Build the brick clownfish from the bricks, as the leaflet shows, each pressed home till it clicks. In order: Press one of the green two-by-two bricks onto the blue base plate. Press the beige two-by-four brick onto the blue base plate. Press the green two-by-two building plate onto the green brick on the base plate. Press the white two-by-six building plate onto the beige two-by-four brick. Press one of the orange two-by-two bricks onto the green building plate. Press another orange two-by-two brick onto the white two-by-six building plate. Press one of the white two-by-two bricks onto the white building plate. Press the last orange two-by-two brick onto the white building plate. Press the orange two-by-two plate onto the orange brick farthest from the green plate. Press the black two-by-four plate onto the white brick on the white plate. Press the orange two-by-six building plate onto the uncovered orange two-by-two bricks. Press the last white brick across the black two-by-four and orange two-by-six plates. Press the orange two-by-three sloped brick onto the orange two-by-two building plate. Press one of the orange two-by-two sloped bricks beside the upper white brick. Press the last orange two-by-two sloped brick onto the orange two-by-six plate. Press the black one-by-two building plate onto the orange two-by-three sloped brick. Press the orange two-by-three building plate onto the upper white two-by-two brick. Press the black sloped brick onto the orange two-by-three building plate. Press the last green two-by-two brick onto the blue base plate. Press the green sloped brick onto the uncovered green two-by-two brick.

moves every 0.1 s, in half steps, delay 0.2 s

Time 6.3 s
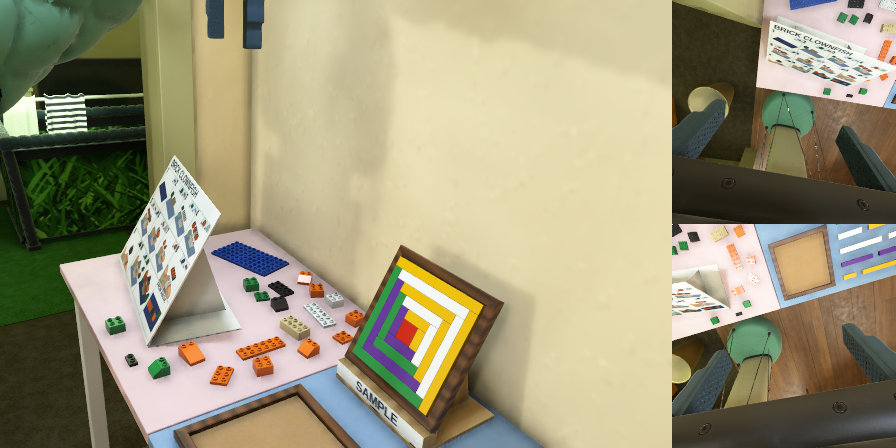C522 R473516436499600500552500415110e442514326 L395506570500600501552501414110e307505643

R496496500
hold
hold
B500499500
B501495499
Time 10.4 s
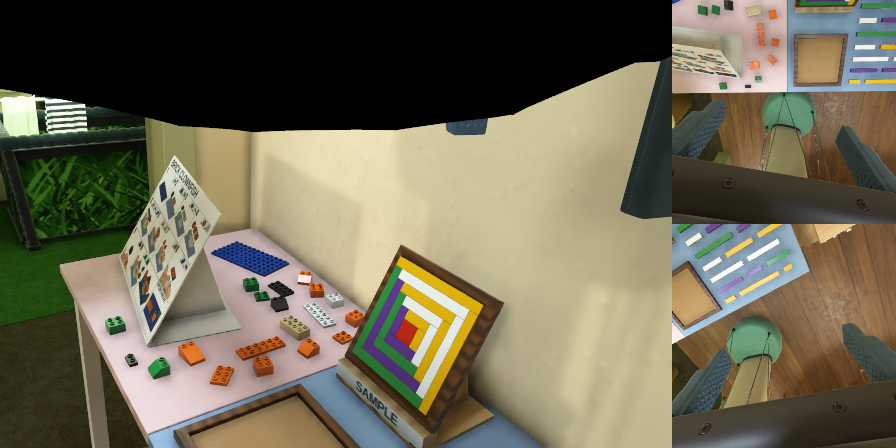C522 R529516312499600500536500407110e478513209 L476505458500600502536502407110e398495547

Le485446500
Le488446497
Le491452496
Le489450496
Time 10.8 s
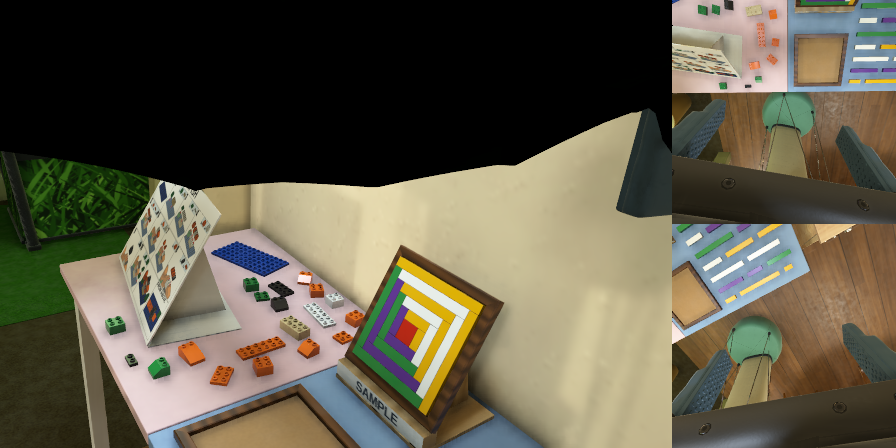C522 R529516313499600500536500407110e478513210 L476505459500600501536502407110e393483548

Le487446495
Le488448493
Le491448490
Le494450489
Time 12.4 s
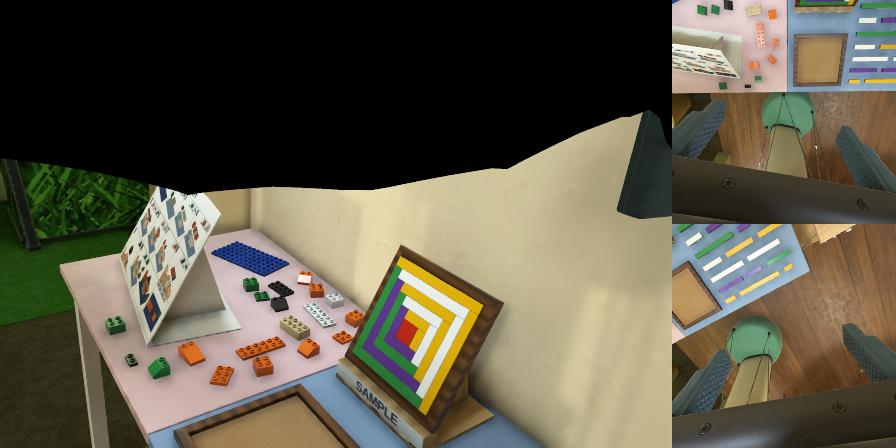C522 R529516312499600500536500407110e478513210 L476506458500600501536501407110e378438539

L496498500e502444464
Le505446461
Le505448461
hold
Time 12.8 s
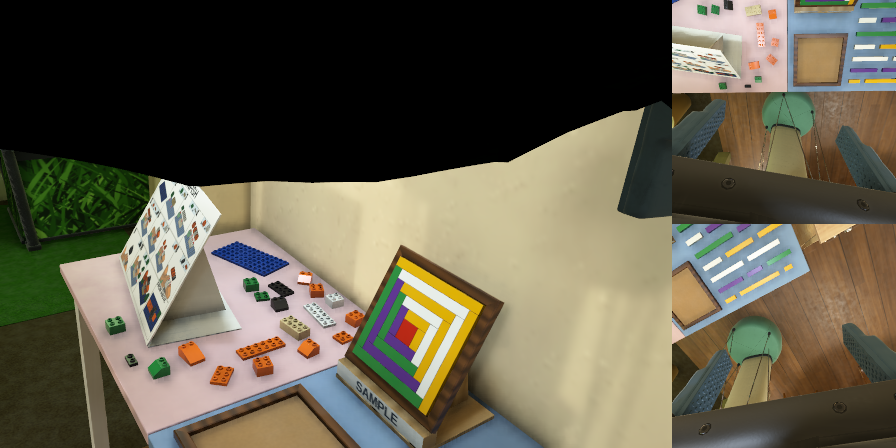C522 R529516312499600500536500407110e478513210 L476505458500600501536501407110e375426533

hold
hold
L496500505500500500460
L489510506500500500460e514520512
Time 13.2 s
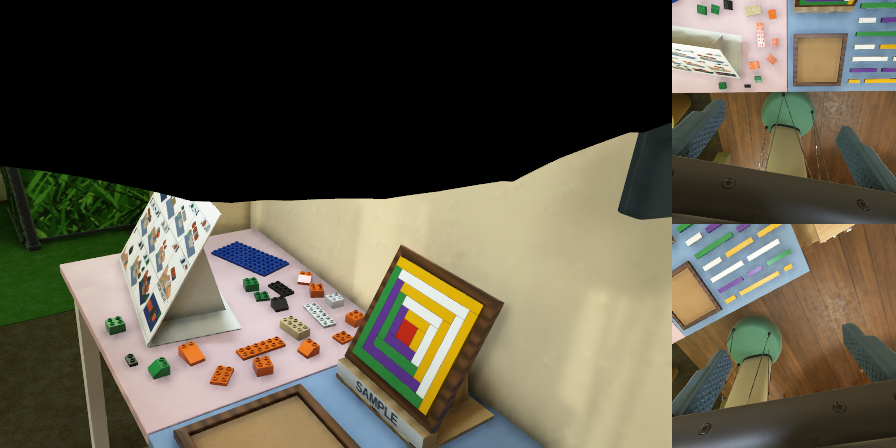C522 R529516312499600500536501407110e478513210 L476505458500600501536501407110e374419528

L481526510500500500460e513550531
L469554518500498500460e512590556
L457580526500498500463e507616568
R497496503 L451594532500498500500e496602559
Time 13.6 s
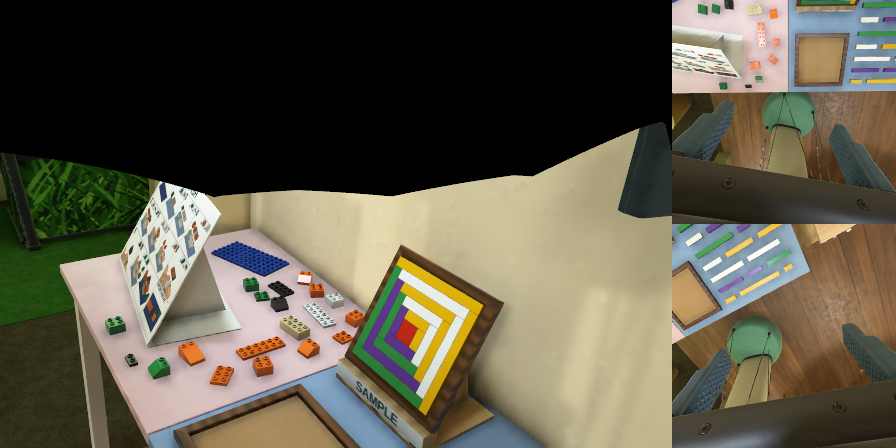C522 R529516312499600500536500407110e478513210 L475507459500600501536501407095e374423531

L448602533497496501500e486596550
L442604533e480596546
L441606530499496502500e474594543
L442602531500494500500e472600538
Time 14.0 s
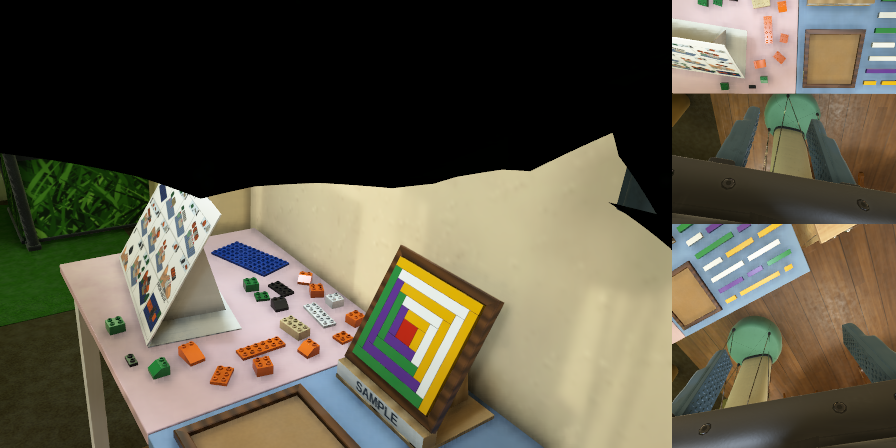C522 R529516313499600500537500407110e478513210 L466526465499600501538501407048e370444544

L446598532499494502500e469592533
L445598534499494502500e466574525
L447598530499494502500e469556518
L445602530499494502500e468554515
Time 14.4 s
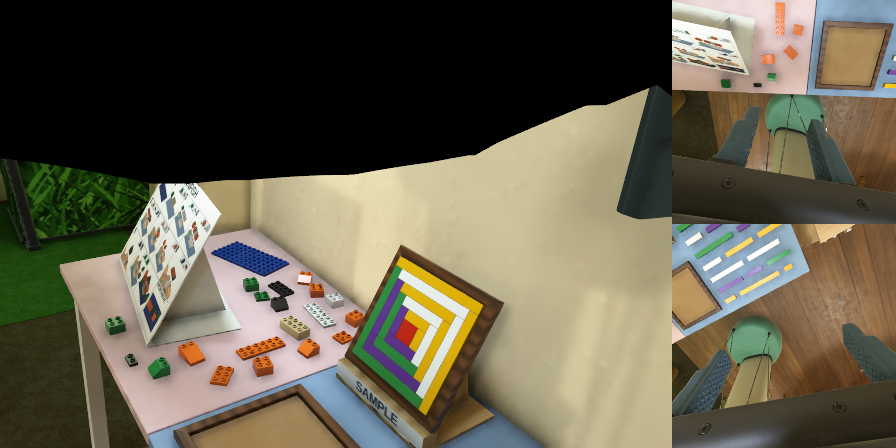C522 R529516312499600500536500407110e478513209 L454548471498600500541501409048e362464553

L443602529499494502500e466556514
L441600528499494502500e468554511
L441600528499492502500e466552510
L447596530497492501500e470548505
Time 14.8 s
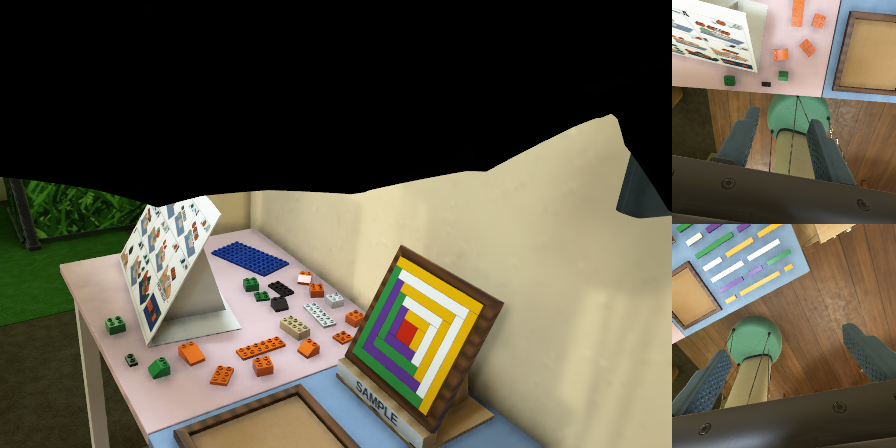C522 R529516312499600500536500407110e478513210 L444569477497600499545501411048e353476556

L448598533497494501500e470542505
L448598533499494502500
L445602530500494500500
L446602528500494500500
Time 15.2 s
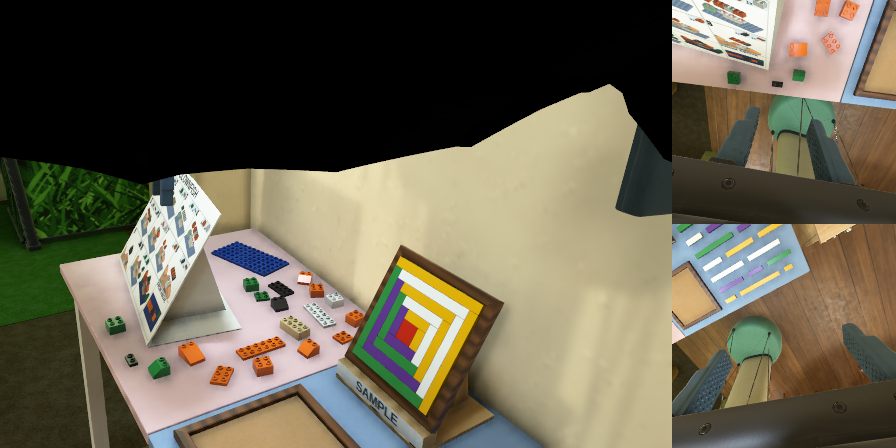C522 R529516312499600500536500407110e478513210 L433590483495600498549500413048e344486558

L446604528499494502500e488532502
L446602528499494502500e497526501
L446598526499494502500e499526502
L445600530e500526500
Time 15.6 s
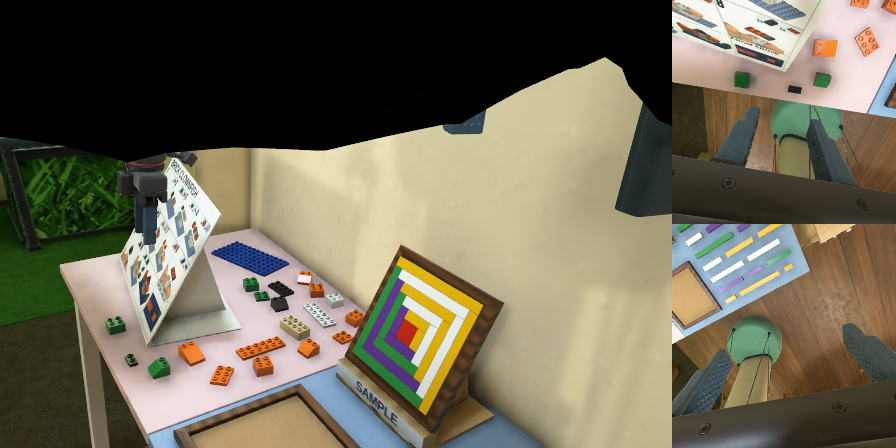C522 R528516313499600500536500407110e478513210 L422612489494600497553501415048e337495558

L449598529500496500500e512530498
L452598528500496500500e515530500
L453600526500496500500e523530501
L458594524500496500500e520538499
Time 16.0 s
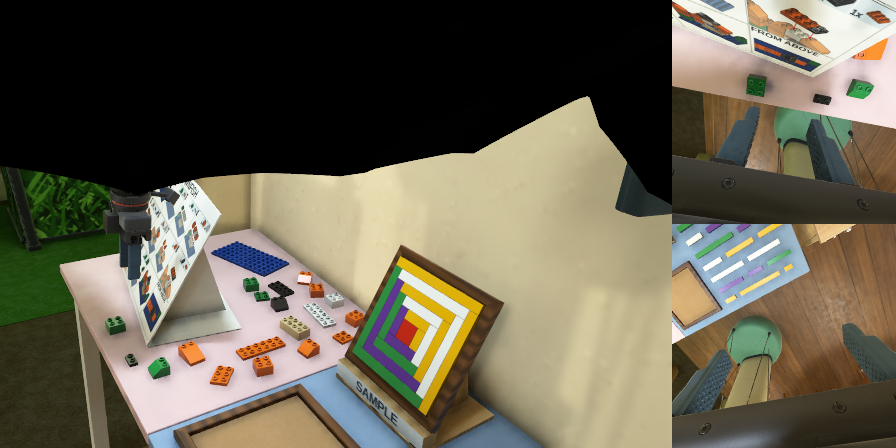C522 R529516313499600500536500407110e478513210 L412633495493600496556501417048e335500558

L468582520e510548497
L480560513e510540497
L490536504e513524499
L497514501e513514499
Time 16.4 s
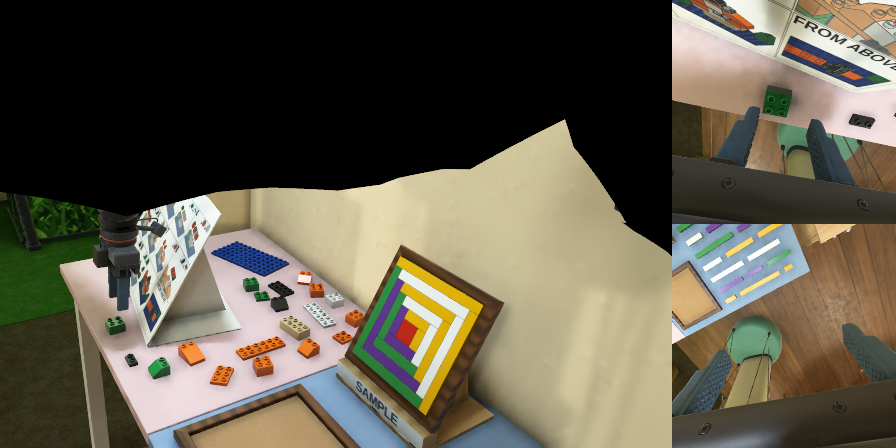C522 R529516313499600500536500407110e478513210 L404653500493600496558501418048e337509558

hold
L500498500
hold
hold
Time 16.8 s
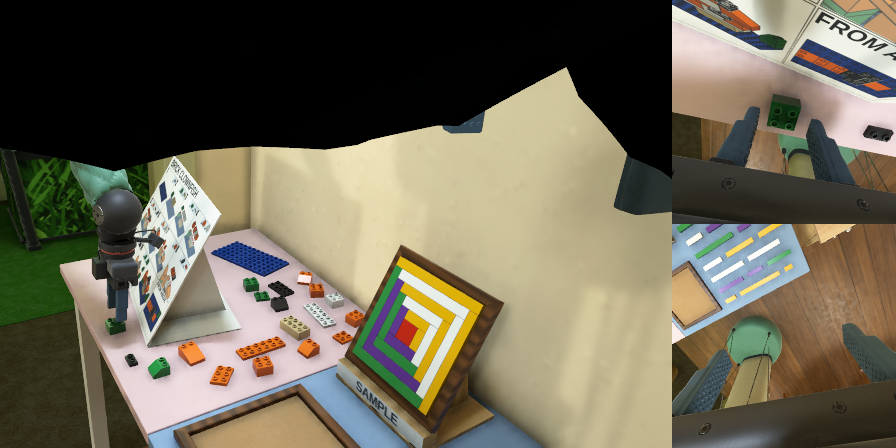C522 R528516313499600500536500407110e478513210 L402658501493600496558501418048e337512557

hold
L499496497
L499494497
hold
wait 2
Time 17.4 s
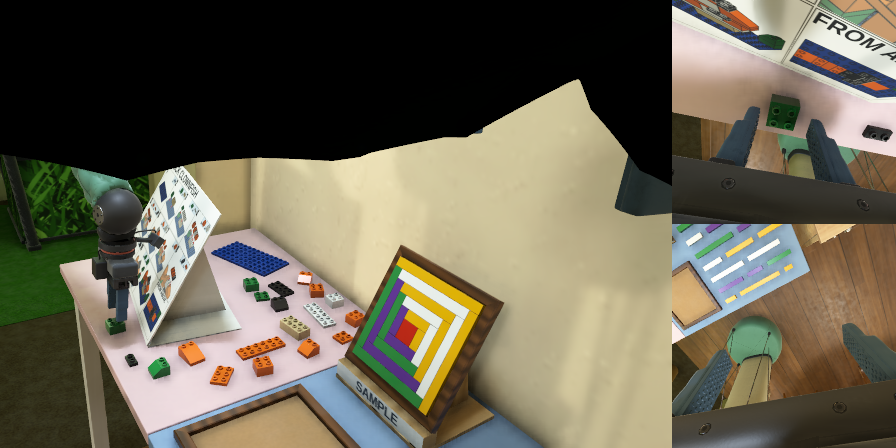C522 R529516313499600500536500407110e478513210 L403658501493600496558501418048e337512557

L494508498
L490518498500498500500e512518498
L492528499e510526497
L494528500e506532496
L496524499e508526497
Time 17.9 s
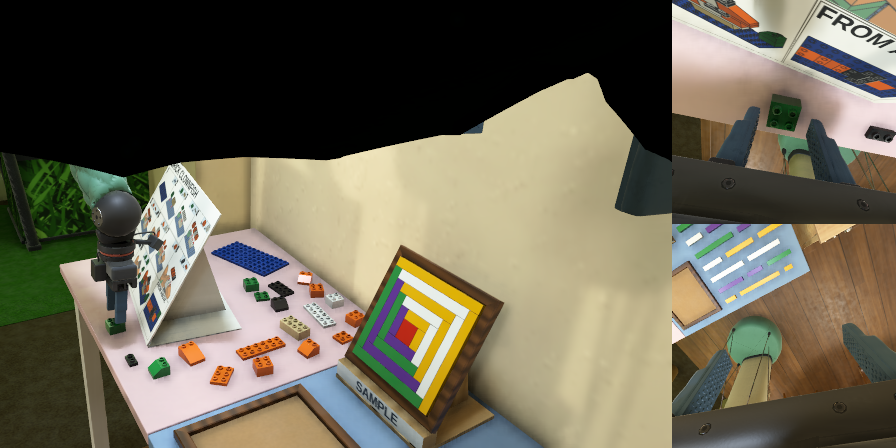C522 R529516313499600500536500407110e478513210 L402659501493600496558501419048e337513557

L496516499e506524496
L499506497500500500500
L498500499
hold
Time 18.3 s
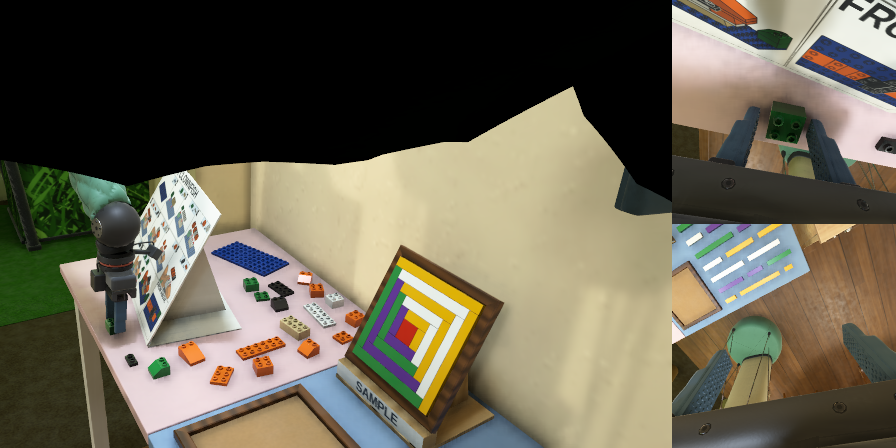C522 R529516313499600500536500407110e478513210 L401665501493600496558501419048e337518557

L498496499500500500460
L498498499500500500460
L498498499500500500460
L498498499500500500490
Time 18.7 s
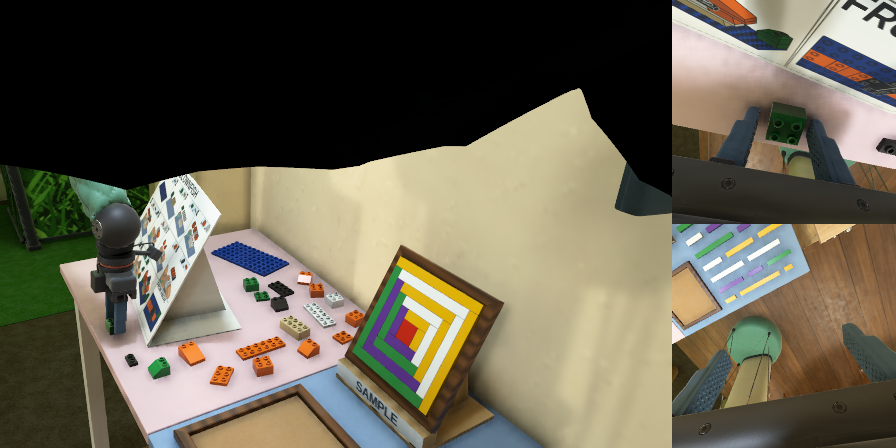C522 R529516313499600500536500407110e478513210 L401665501493600496558501419046e337518557

L498498499500500500490
L498498499500500500490
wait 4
L500484500e492502499
L503466503e471502497
L511440515500496500500e452496496
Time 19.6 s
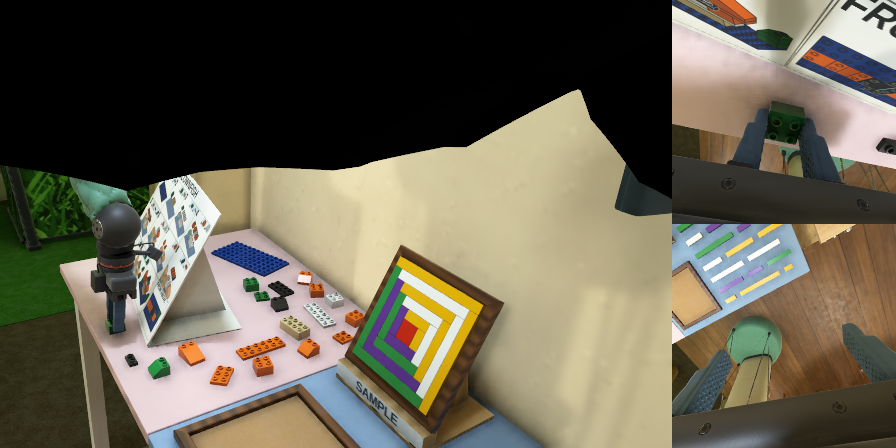C522 R529516313499600500536500407110e478513210 L401665501492600496558501419030e337518557

L521422528500494500500
L532408539500494500500
L540400544500496500500
L543398543500496500500
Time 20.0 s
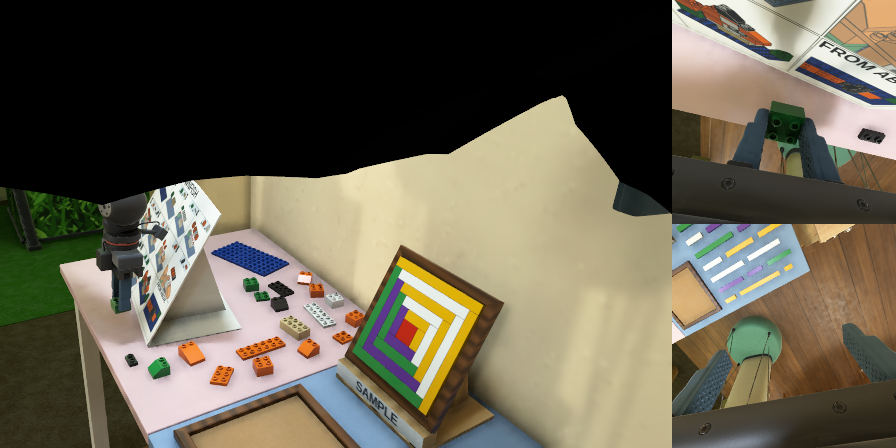C522 R528516313499600500536500407110e478513210 L405652505493600496561501420030e327516556

L543396543502494501500
L540400540502494501500
L541398542500494500500
L540402544
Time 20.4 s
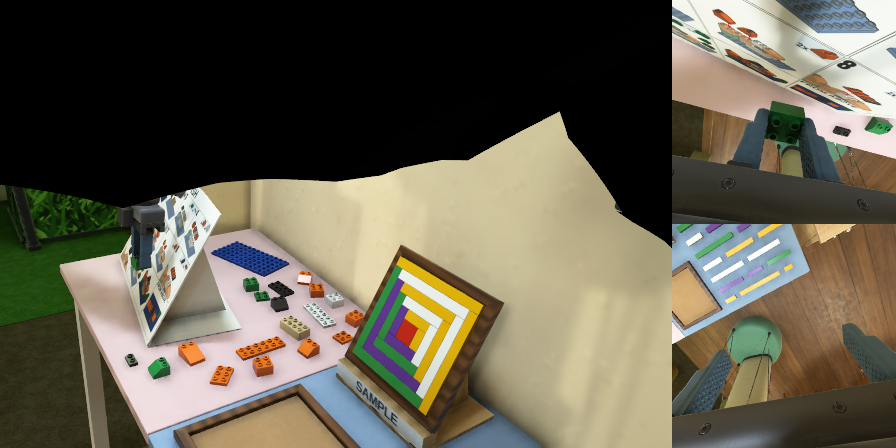C522 R529516313499600500536500407110e479513210 L413631514492600496564502423030e318509555

L543400549500496500500
L543402549500494500500
L543404554500494500500
L544416557499494502500e523486507
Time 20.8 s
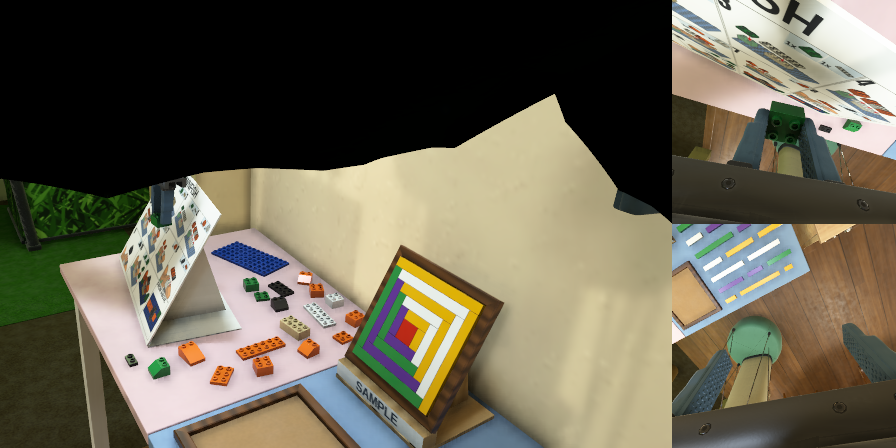C522 R528516313499600500536500407110e478513210 L421614522493600495565501424030e314505555

L547426564502494501500e531486508
L556448574502494501500
L563476584500494500500
L561512585500494500500
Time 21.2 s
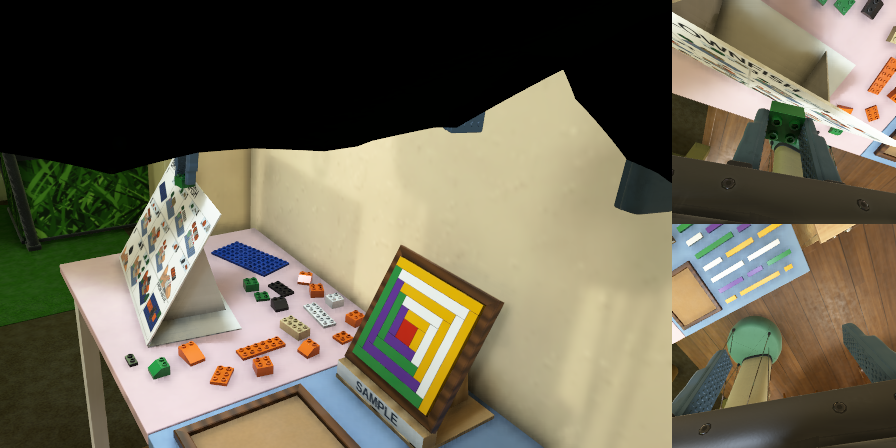C522 R529516313499600500536500407110e478513210 L432595537493600495569501428030e315502555

L550542580
L530564577503494499500
L515576575503494499500
L503584572503494499500e552520504
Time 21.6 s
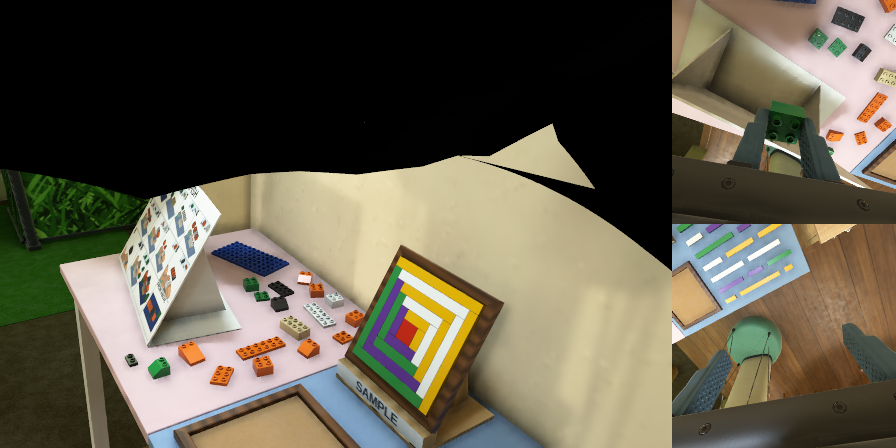C522 R529516313499600500537500407110e478513210 L443597552492600494572501430030e326503557

L499586571501494498500e557520503
L498586570501494498500e553524502
L494590573502494501500e560530500
L491590572502494501500
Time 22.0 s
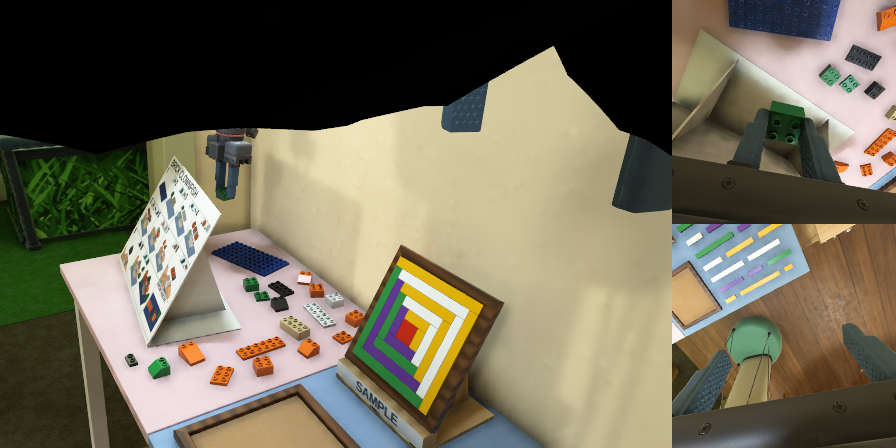C522 R528516313499600500536500407110e478513209 L445616569493600493575501434030e334506558

L489586571503494499500
L486590572501494498500
L489588571501494498500
L489588571503494499500e573550490
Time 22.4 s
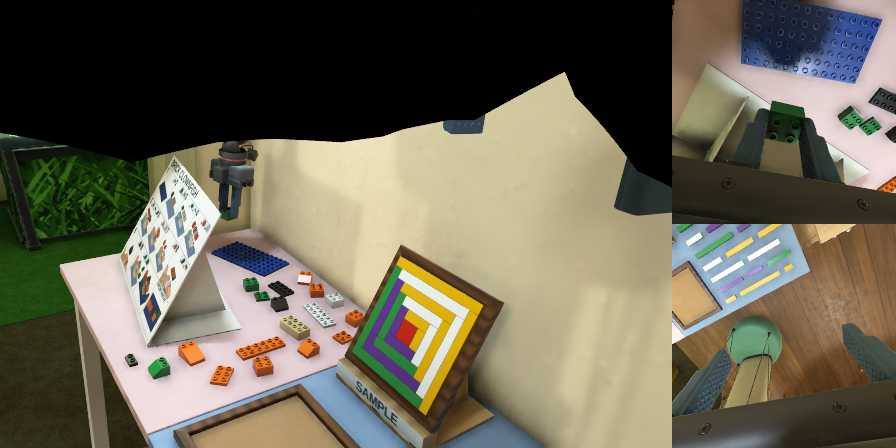C522 R529516313499600500536500407110e478513209 L444635584493600493578501437030e343512557

L491578565503494499500
L492564557
L491550544503498499500
L492534525503498499500
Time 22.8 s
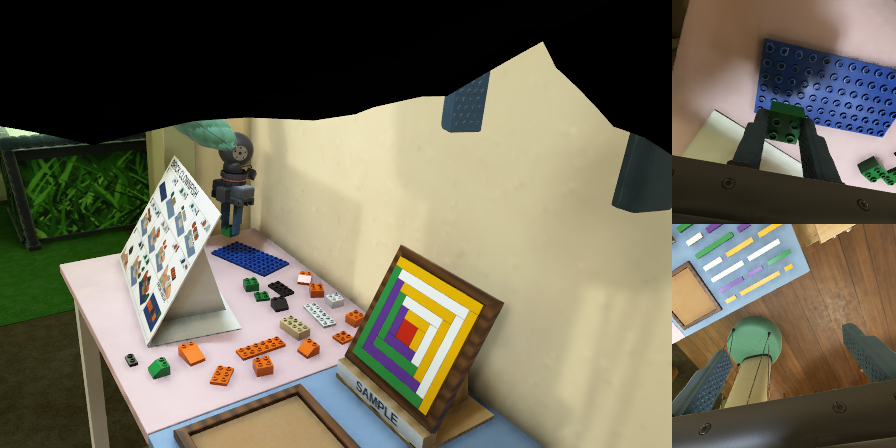C522 R528516313499600500536500407110e478513209 L443652599494600493580501441030e354521556

L494522509
L496510500
hold
hold
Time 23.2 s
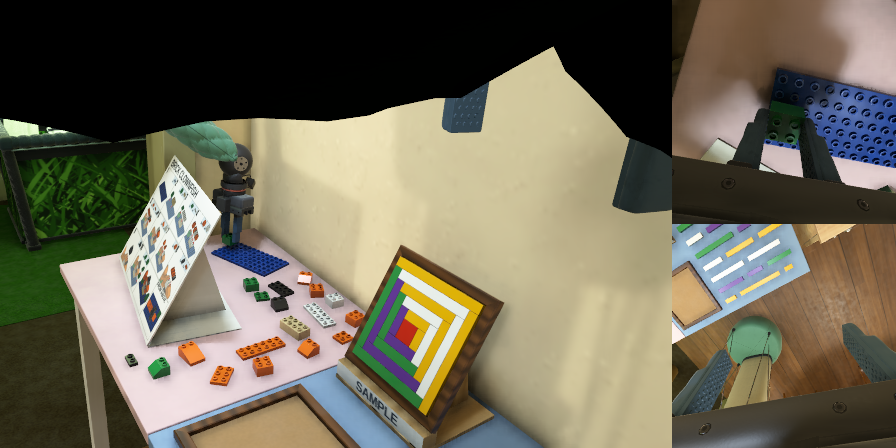C522 R528516313499600500536500407110e478513209 L442660604494600493581501441030e359527554

hold
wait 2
L500494496
L500492496
hold
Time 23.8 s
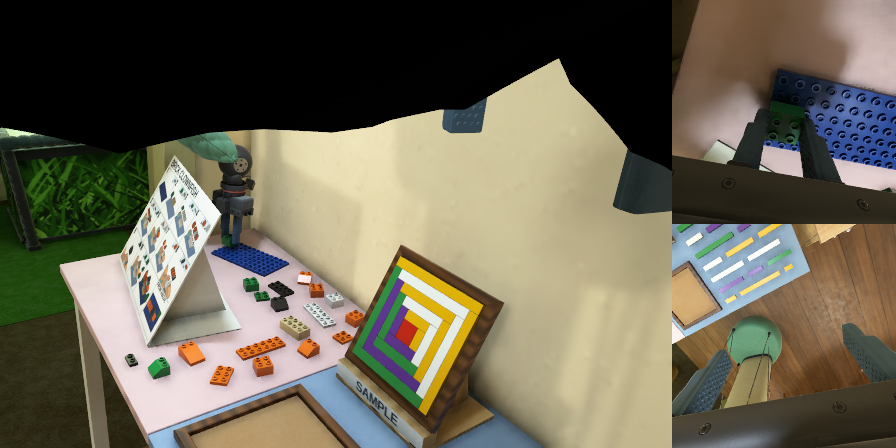C522 R528516313499600500536500407110e478513209 L442660604494600494581501441030e359528554

hold
hold
L493504495
L490510494
L491510494500498500500
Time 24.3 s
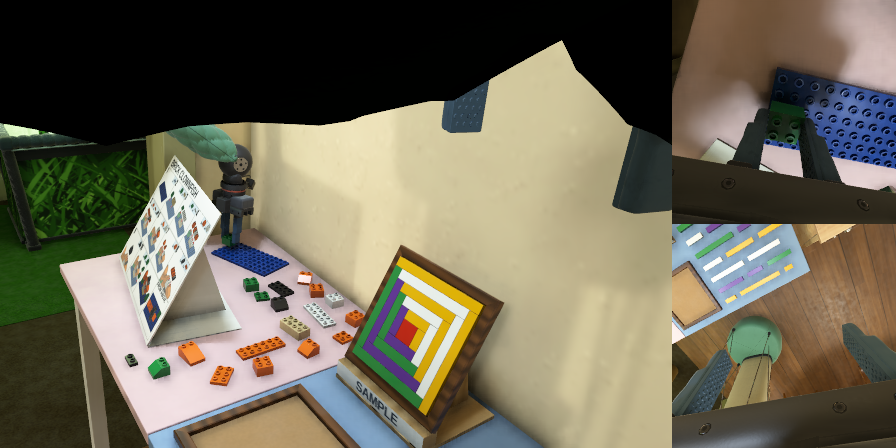C522 R528516313499600500536500407110e478513209 L442660604494600494581501441030e359528554

L495506496
hold
hold
hold
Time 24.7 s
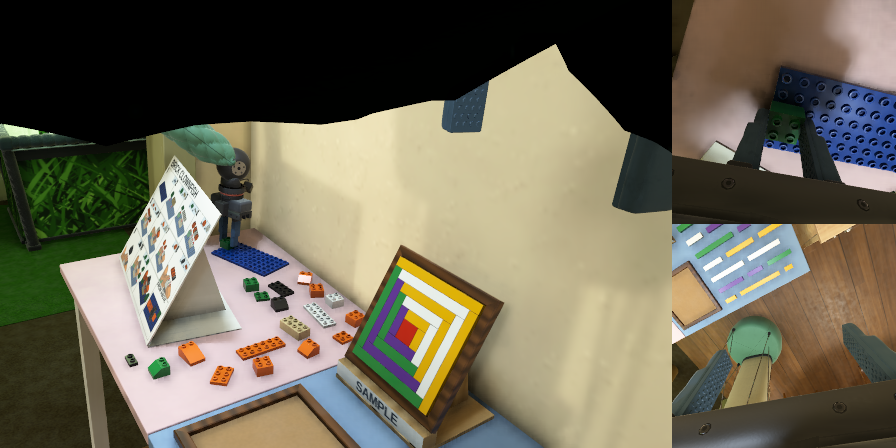C522 R528516313499600500536500407110e478513209 L440662603494600493581501442030e359529554

L499496497
L499494497
hold
hold
L499498497
L499500497
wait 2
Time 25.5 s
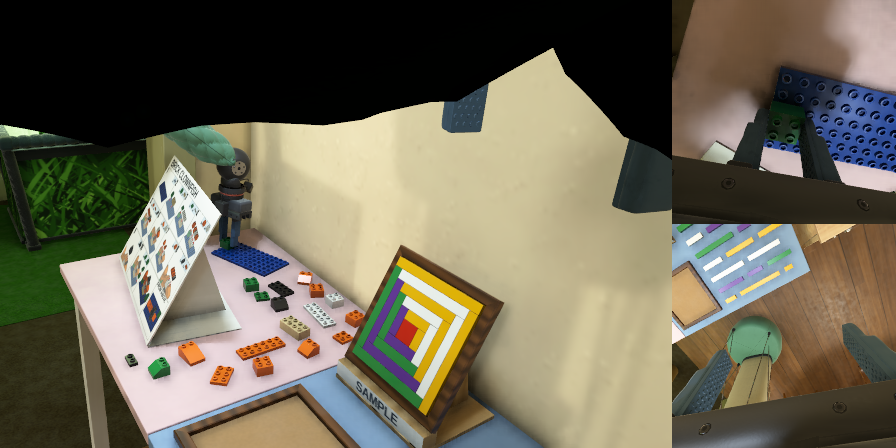C522 R528516313499600500536500407110e478513209 L441662603494600493581501442030e359529554

hold
L499502497
L499504497
L499510497
L500514496
L500518496
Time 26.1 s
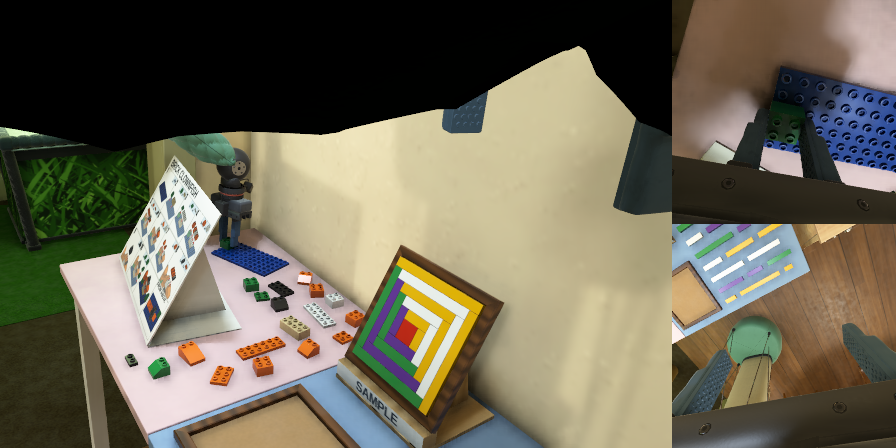C522 R528516313499600500536500407110e478513209 L441662603494600493581501442030e359529554

L500520496
hold
hold
L500516496
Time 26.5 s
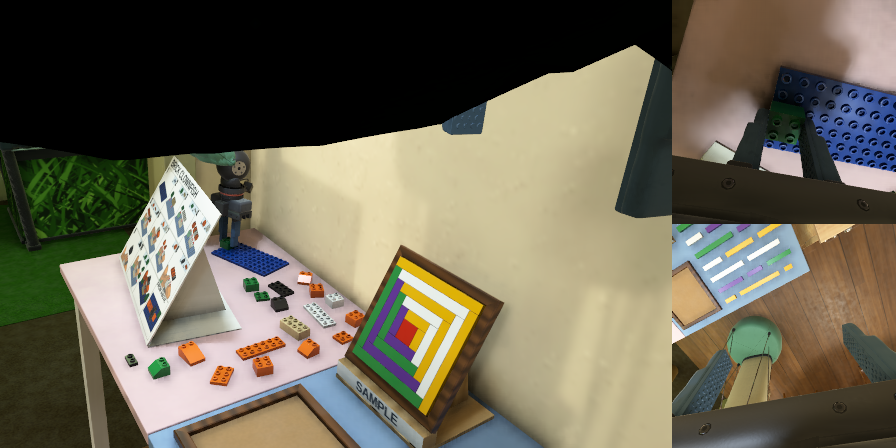C522 R528516312499600500536500407110e478513210 L441662603494600493582501442030e360530554

L500512496
L500510496
hold
hold
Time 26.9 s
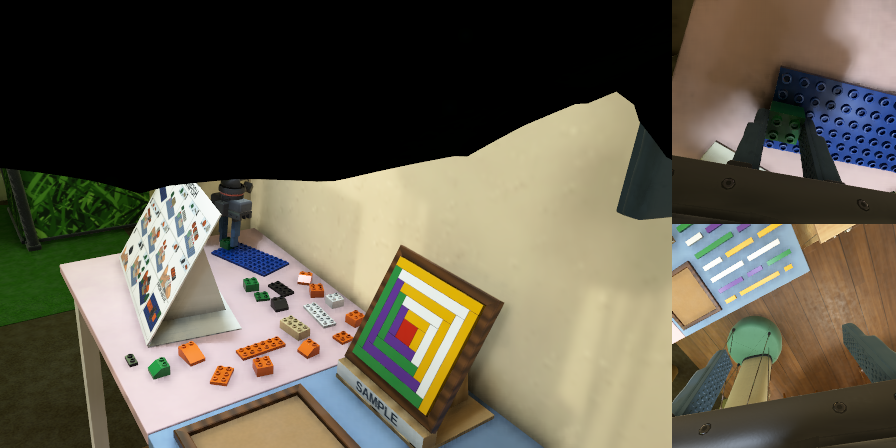C522 R529516312499600500536500407110e478513210 L441662603494600493582501442030e359530554

hold
L500502496
L500494496
L499492497
L499492497500502500500e516502498
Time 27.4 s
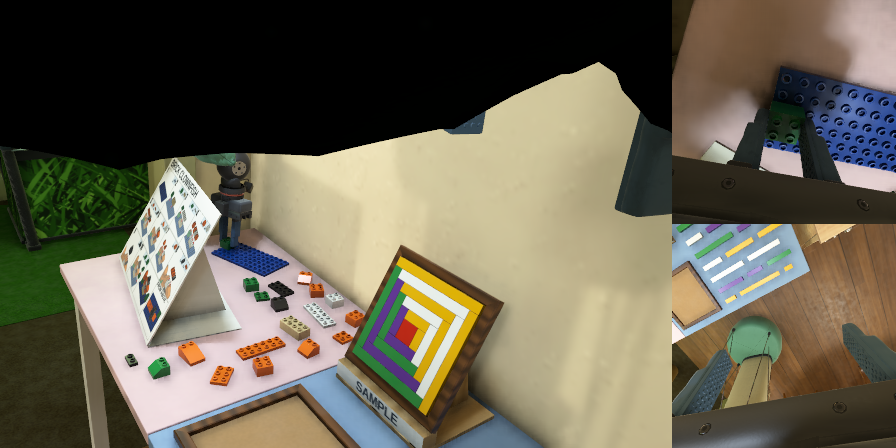C522 R529516313499600500536500407110e478513210 L441662603494600493581501442030e359530554

L497496497e519506497
L497500497e519510495
Le520508493
L499498497
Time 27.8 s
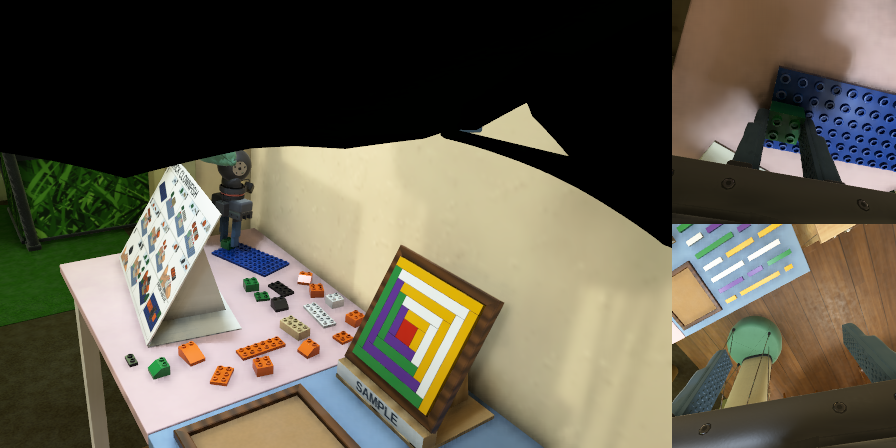C522 R529516313499600500536500407110e478513209 L441662603494600493581501441030e359529554

hold
hold
hold
hold
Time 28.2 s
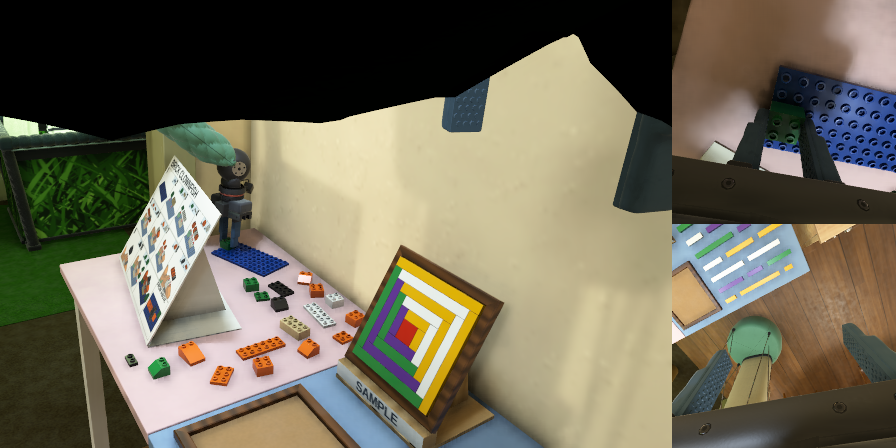C522 R528516313499600500536500407110e478513209 L441662603494600493581501441030e359529554

L499500497
L499502497
L499506497
L499512497
L499514497
L499512497
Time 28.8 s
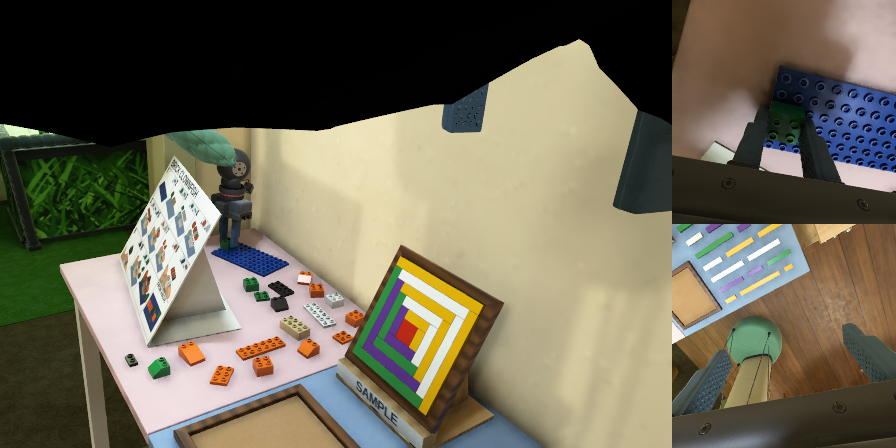C522 R528516313499600500536500407110e478513209 L441663603494600493581501441030e360529554

L499512497
hold
L499506497
L499500497
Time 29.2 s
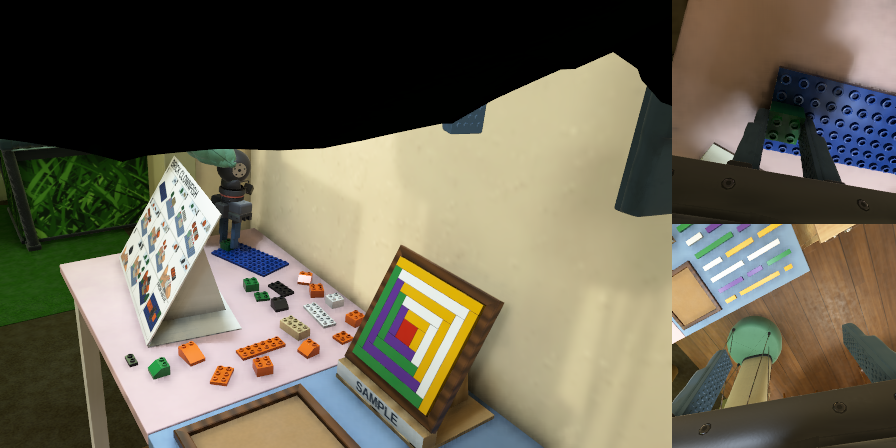C522 R528516312499600500536500407110e478513210 L441663603494600493581501441030e360530553

hold
L499498497
hold
hold
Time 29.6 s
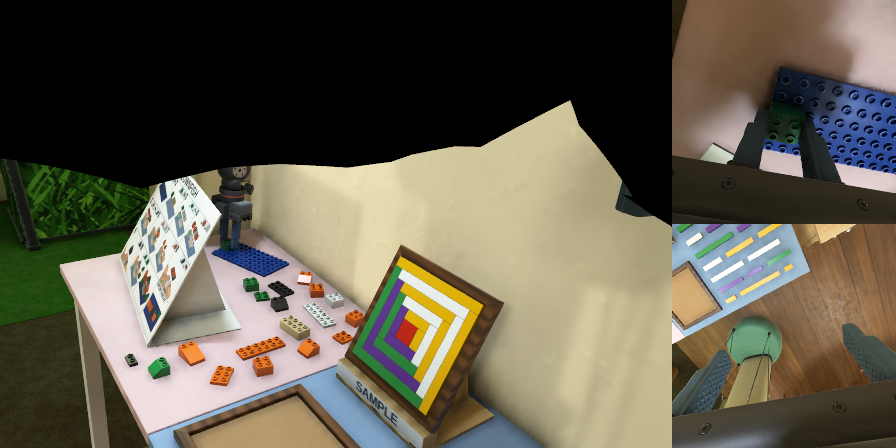C522 R529516313499600500536500407110e478513210 L441663603494600493581501441030e360529554

L497498497500500500515
L497498497500500500514
hold
hold
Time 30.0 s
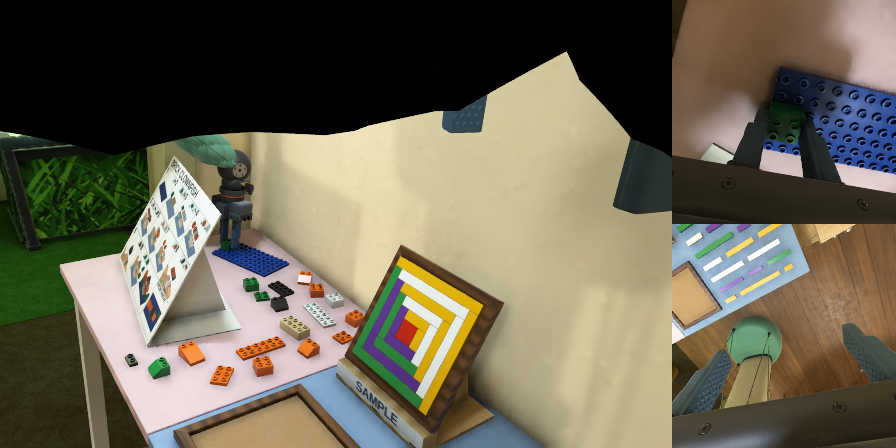C522 R528516313499600500536500407110e478513209 L441663603494600493581501441030e360529554

L499494497
L499482497
L500470494501500498503
L507460481501504498500
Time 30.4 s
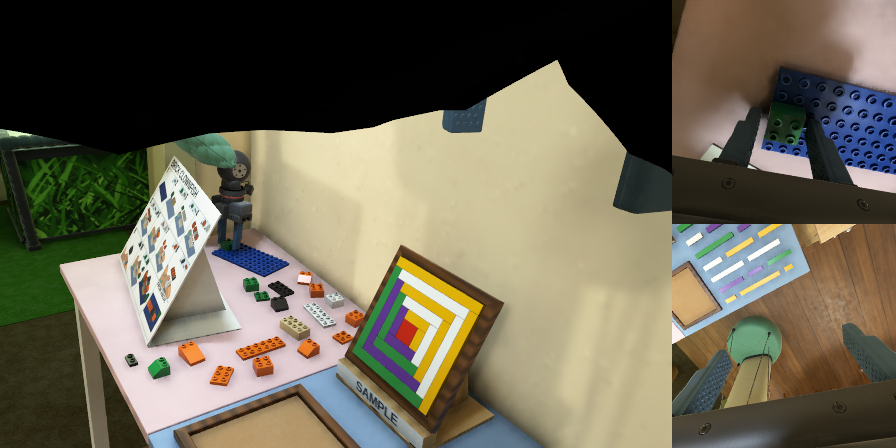C522 R528516313499600500536500407110e478513209 L441664603494600493581501441044e360529554

L518458466500510500500
L533462440500518500500
L547470415501530498500e519484501
L552480402501542498500e529488499
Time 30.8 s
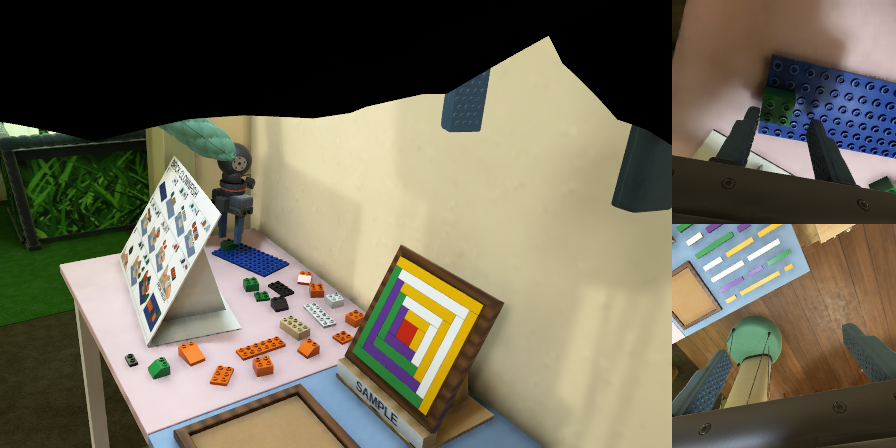C522 R528515313499600500536500407110e478513209 L442657600494600494579501439047e356525555

L553488401501548498500e534498496
L554492397501556498500e539504494
L556492393501562496500e543504494
L555490395501566498500e553504491
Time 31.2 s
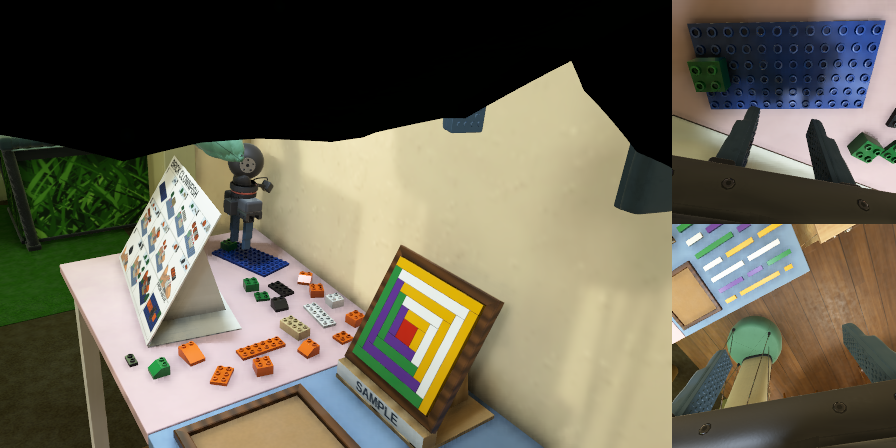C522 R529516313499600500536500407110e478513209 L453653582494600496560500420047e358522555

L551492400501568498500e556506490
L553492401503570499500e561508488
L551494400502570501500e562510486
L554494399502570501500e571510483
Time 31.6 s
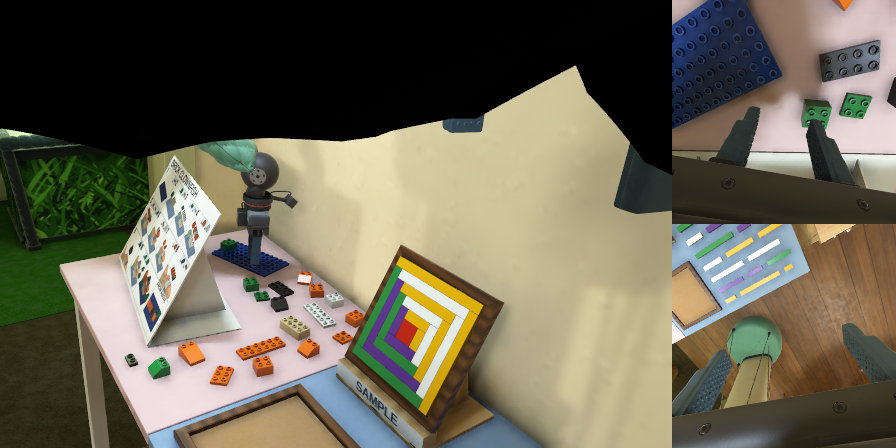C522 R528516313499600500536500407110e478513209 L464652561495600500518501402047e365521555

L552496402501566503500e575510480
L555494401499564502500e581512476
L554498397499560502500e580514474
L551500400501552503500e581516470
